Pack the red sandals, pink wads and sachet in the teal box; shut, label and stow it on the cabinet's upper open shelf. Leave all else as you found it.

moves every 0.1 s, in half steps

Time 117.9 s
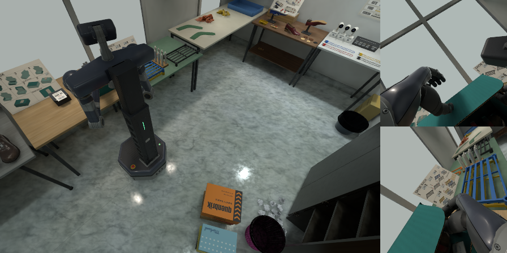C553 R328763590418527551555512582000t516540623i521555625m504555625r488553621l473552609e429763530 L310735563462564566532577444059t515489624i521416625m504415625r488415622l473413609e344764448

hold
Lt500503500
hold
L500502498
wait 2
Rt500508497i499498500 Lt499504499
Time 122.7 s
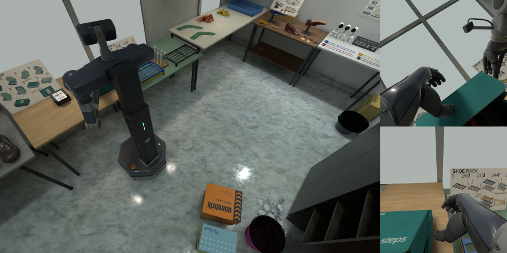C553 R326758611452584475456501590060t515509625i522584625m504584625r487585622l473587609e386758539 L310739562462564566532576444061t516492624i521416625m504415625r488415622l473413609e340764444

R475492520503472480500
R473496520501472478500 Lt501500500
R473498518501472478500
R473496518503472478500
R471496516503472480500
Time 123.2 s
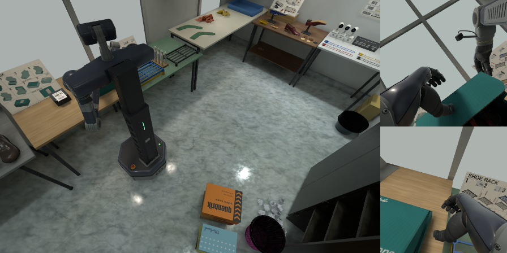C553 R320757617479592467434512574060t515509625i522584625m504584625r487585622l473587609e373748553 L310739562462564566532576444061t516492624i521416625m504415625r488415622l473413609e340764444

R468498513503472480500 Lt500499501
R464504511505472481500
R457510504507472483500
R452516497510472485500
R443524491512470490500 Lt500499500
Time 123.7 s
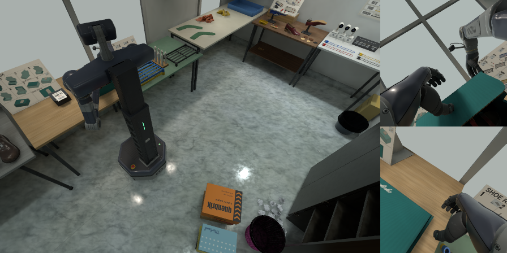C553 R309760619505595470419521554060t515509625i522584625m504584625r487585622l473587609e366738562 L310739562462565566533576444060t515491625i521416625m504415625r488415622l473413609e340763444

R435532488514470490500
R424534478515470492500
R416536469517470495500
R417540461517472496500
R422544456517472496500 Lt499499500
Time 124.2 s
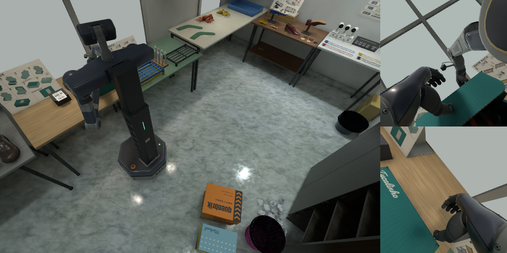C553 R287771612519597487408522532060t515509625i522584625m504584625r487585622l473587609e360731563 L310739562462565566533576444060t516491625i521416625m504415625r488415622l473413609e340763444

R437540452514478498500
R453532448508488501500
R464528446 Lt499500500
R468526447
R478516460502500500500
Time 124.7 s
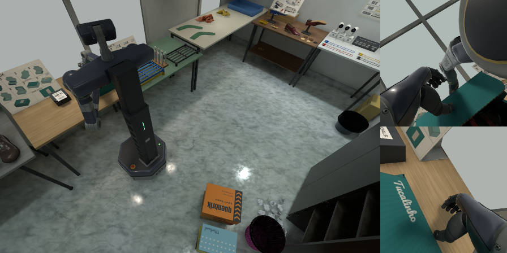C553 R275780599521598494405521525059t513510625i522584625m504584625r487585622l473587609e356729558 L310739562462564566533576444059t515490625i521416625m504415625r488415622l473413609e340764444

Rt501500500
R501500496
Lt499501499
Rt503498499 Lt499500499i500502500m500501500r500502500l500502500
Lt500491500i500511500m500510500r500510500l500510500
Rt503497500 Lt500488500i500512500m500512500r500512500l500512500
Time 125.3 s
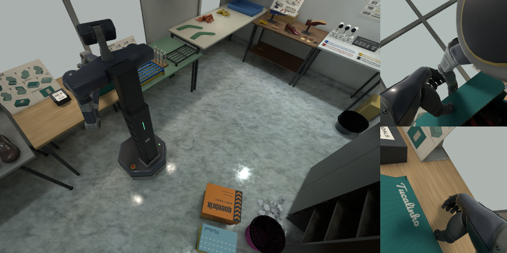C553 R275780598521598495405521525059t514511624i522584625m504584625r487585622l473587609e356729557 L310739562462565566533576444054t515488624i521420625m504418625r488419622l473417609e340763444

Lt500498500i499500500m501500500r500505500l500504500
Lt501487498i499505499m500501499r500504500l500503500
Lt502474493i499513497m500506498
Lt504462487i500522495m500512498
Rt502497500 Lt503472489i500517496m500511498
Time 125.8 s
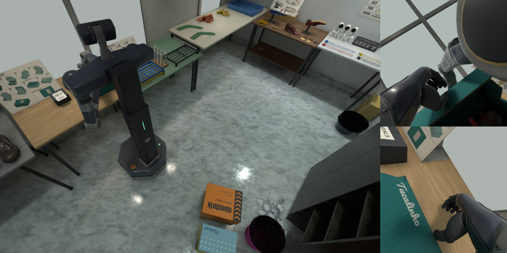C553 R275780598521598495405521525060t515510624i522584625m504584625r487585622l473587609e356729557 L310739562462564566533576444007t517456618i520438622m504430623r488428622l473425609e340763444

Lt498524507i501490503m500498502
L500508498492500497500t497530510
L498520498483500491500t497530507m500495502
L498530498483500489500t497519503
L498532498487498492500t497514501
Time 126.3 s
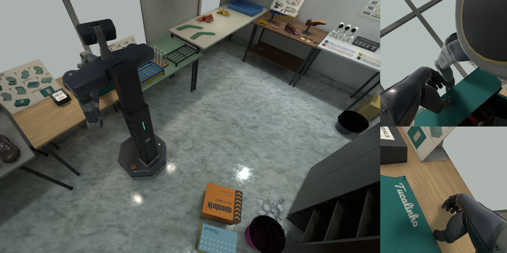C553 R275780598520598495405521525060t516510624i522584625m504584625r487585622l473587609e356729557 L310743562466572560536570438034t517478624i521429625m504428625r488428622l473425609e343764447

L496532499t496510501
L496532501500500502500
L494532501505500505500t496502500
Rt500497500 L494530501507500505500t496499500
Rt500496501 L496528499507500505500t497496499
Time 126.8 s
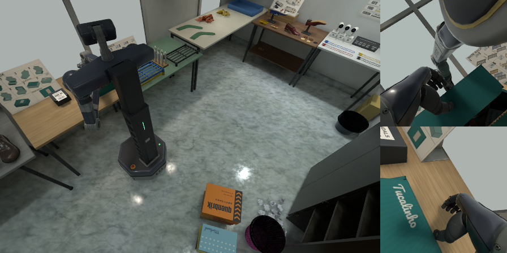C553 R275780598520598495405521525059t515510624i522584625m504584625r487585622l473587609e356728558 L310750562465572560537570438044t515487625i521428625m504428625r488428622l473425609e339763443

L500526498509500505500t497494499
L498528500511500508500t498493499
L496530501511500508500t499494500
L498528500507500505500t500495500
L503524496504502503500t500499500
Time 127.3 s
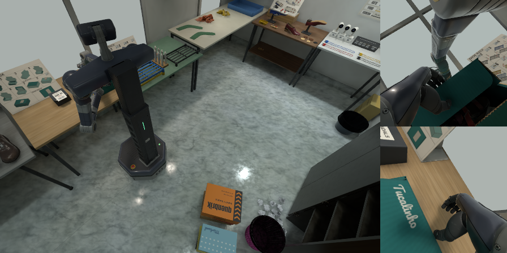C553 R274780598520598495405521525060t515510625i522584625m504584625r487585622l473587609e356728558 L309757562461565565533576444037t513480624i521427625m504428625r488428622l473425609e335761437

Rt501496499 L505528497t501496500i499503500m500501500r500506500l500506500
L507532495t502494499i499505499m500502499
L509534493
L511534494r500501500
L511528492498500500500t501493499m500501500
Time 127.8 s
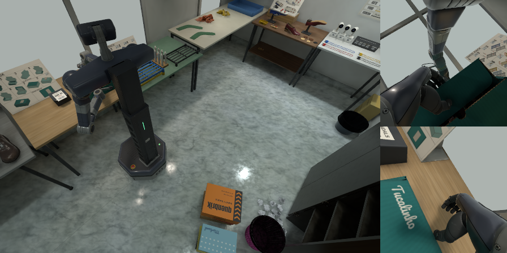C553 R274780598520598495405521525060t515510624i522584625m504584625r487585622l473587609e356728558 L311764560462564566533577445036t514480624i521428625m504429624r488432622l473431609e332760433

L511522492494500497500i500503500
L509514495494500497500t500492499
L507506497t499493499
Rt501496500 L504502499
Li500505499r500502499
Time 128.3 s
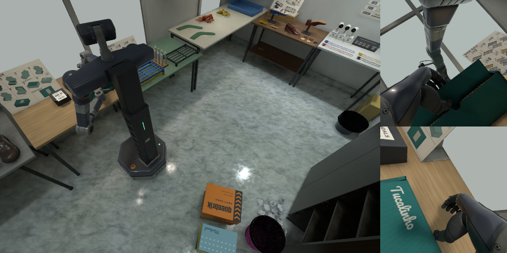C553 R274780598521598495405521525060t515509624i522584625m504584625r487585622l473587609e356729557 L313768559462567564534574442037t515480624i521427625m504428625r488431622l473431609e331760432

Li500504499
L503498496495498495500t499497500i500502500m500501500r500501500
L502496490485494490500t500501500i500499500m500499500r500499500
L502494486479492489500t500502500i500498500m500498500r500498500l500498500
L504494484478492486500t500502500i500497500m500497500r500497500l500496500
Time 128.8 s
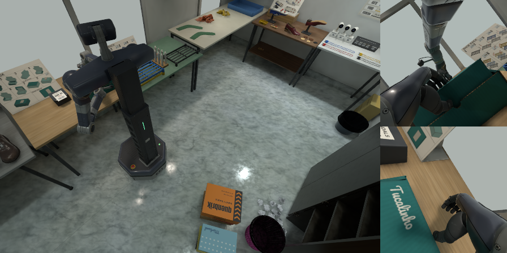C553 R275780598521598495406521525063t516507624i522584625m504584625r487585622l473587609e356729557 L313767556465577554542564436042t515482624i521425626m504426625r487429622l473430609e333760434

R502498498t500499500 L506496485478492486500t500504500i500496500m500496500r500496500l500495500
Rt500501500 L504496486478494486500t500508500i500491500m500491500r500485500l500485500
Rt500502500 L501508494480496487500t500507500i500491500m500490500r500485499l500488500
L495526503484498487500i500493499m500492499r500490499
Rt499502500 L491534509485500490500r500499500l500496500
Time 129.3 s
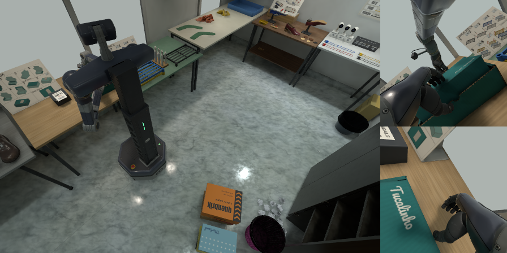C553 R275780598521598495405521525062t516508624i522584625m504584625r487585622l473587609e356729557 L313771555474589538551546427063t515490625i521413625m504412625r487413621l473415609e338763440

L488532510487500492500r500502500
L486522512491500495500i500501500m501501500
L484512514495498495500
L482506513496498497500i500502501m500502501
L482504513496500497500t500496500i500503501m500500501r500504500l500504500
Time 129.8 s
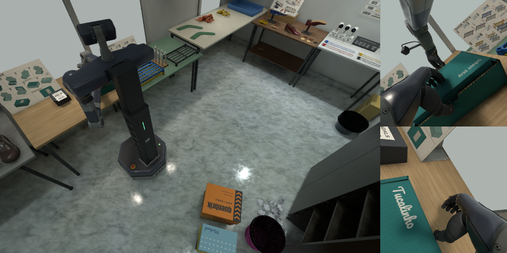C553 R275780598520598495405521525059t513510624i522584625m504584625r487585622l473587609e356729557 L309775558478592531553538425065t515494624i521414625m504412625r487415621l473413610e344764448

Rt501500500 L488510512t500488499i500506500m500502500
L495520507t501479499i500509500m500504500
Rt503497500 L498518502t502475497i500511499m500506499
L498516500t502481499i500508500m500504500
Rt504495500 Lt501486499i500506500m500503500
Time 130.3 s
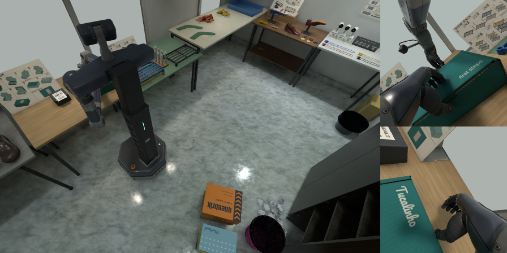C553 R275780598520598495405521525057t513513624i522584625m504584625r487585622l473587609e356728558 L308776559479592532553538425060t515490624i521416625m504413625r487419622l473417610e346764449

Rt505494500 Lt501491500i500504500m500502500
Rt505493500 Lt501493500i500503500m500501500
Rt506493500 L500516498t501495500i500502500m500500501r500498500l500498500
Rt506492500 L506518489t500502501i500496501m500497501r500493500l499494499
L506516489t500509500i500493500m500495500r500489500l500493499
L505510493t500511500i500492500m500496500r500490500l500492498
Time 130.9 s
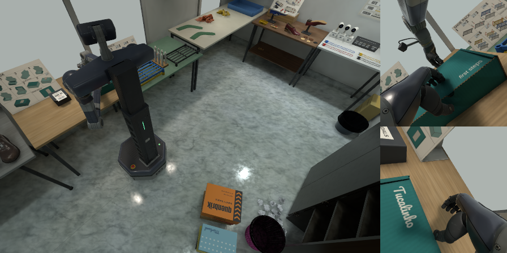C553 R274780599520598495405521525060t515509624i522584625m504584625r487585622l473587609e356728558 L309778557478592531553538424070t515495625i521410626m505409625r487410622l472409609e344764447

Li500493499m499496500l500495498
L502506498498500500500l500497499
Rt504494500 Li500499500
Rt504495501 Li500501500m500499501
R503498496t503498501i499498500m500499501r500498500l500499500 L500502498t500498500i500503500m500502501r500502500l500502501
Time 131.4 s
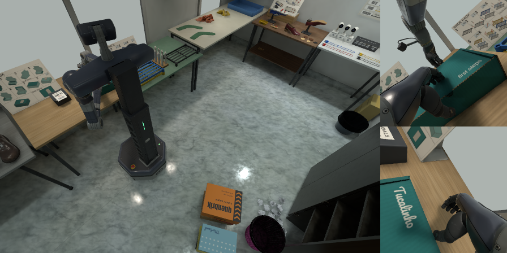C553 R275780599520598495405521525061t516509625i522584625m504584625r487585622l473587609e356729558 L309779557478592531553538424079t515500624i521406625m504406625r487406622l473405607e343764446

R500472498t500504500i499495500m500495500r500495500l500496500 L500478484t500490500i500511500m500511501r500510500l500510502
R498438502t500503499i500495500m500495500r500495500 L500446464t500488500i500513500m500512500r500512500l500511502
R507430505499494504500t498503499i500495500m500495500r500495500l499496500 L482440447504500503500t500488500i500513500m500512500r500512500l500511500
R525446506499486508500t499504500i500495500m500495500r500495500l499496500e505510495 L453458438507498505500t500489500i500506500m500511500r500510500l500504500e462486442
R539468508500480510500t499505500i500495500m500495500r500495500l500496500 L433472437509498507500t500497500i500505500m500505500r500505500l500504500e458480431
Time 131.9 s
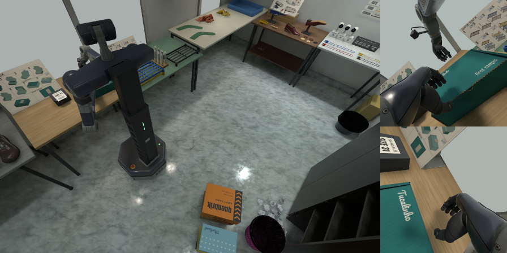C553 R277767600516599496403517518048t515514624i521576625m504577625r487577622l472580609e356728557 L301768545476591534553542426046t515484624i521422625m504423625r487423622l473419609e338762438

R546484505502476512500t500505500i500495500m500495500r500495500l500496500 L426480440511498510500t500498500i500504500m500504500r500503500l500503500e466474428
R550488506500474514500t500504500i500495500m500495500r500495500l500496500 L424488442511498510500t500501500i500501500m500501500e475468425
R552488506500472514500t500504500i500495500m500495500r500495500l500496500 L424492442513498510500t500491499i500504500m500503500e481462426
R551488508500472514500t500504500i500495500m500495500r500495500l500496500 L422498442513496510500t500497500i500501500m500501500r500501500e490464434
R552490506500472514500t500504500i500496500m500495500r500495500l500495500 L420506443512492512500t500491499i500505500m500503500e502472450
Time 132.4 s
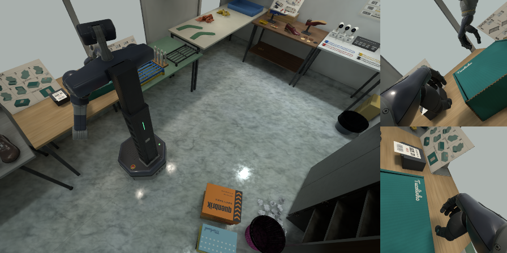C553 R290763602503600500400503492033t515520624i521568625m504569625r487569622l473573609e363739556 L279765529466584543550554433038t515479624i521426625m504426625r487425622l473423609e331753417

R538492506500482510500t500504500i500496500m500495500r500495500l500495500 L421514447514488512500t500502500i500499500m500499500e525486469
Rt500504500i500495500m500495500r500495500l500495500 L425524448514484512500m500499500
Rt500504500i500495500m500495500r500495500l500495500 L425530450514480512500i500498500
Rt500504500i500495500m500495500r500495500l500495500 L422534452516478513500
Rt500504500i500495500m500495500r500495500l500495500 L446526468511486510500
